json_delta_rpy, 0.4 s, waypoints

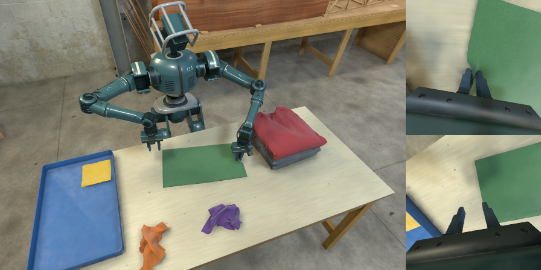R 366 -231 937, 0 0 -100, 22 98 0, 40. L 499 232 814, -1 -9 -100, -20 -98 9, 13. Base. Camera 1317 -288 1938, -67 24 -70, 34 94 0

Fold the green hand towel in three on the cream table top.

{"right": {"position": {"x": 0.2, "y": 0.2, "z": -0.1}}, "left": {"position": {"x": -2.1, "y": -4.1, "z": -3.9}, "rotation": {"roll": -0.3, "pitch": 0.5, "yaw": -0.1}, "grip": 0.06}, "base": {"forward": 0.0, "left": -0.1, "turn_left": 0.0}}
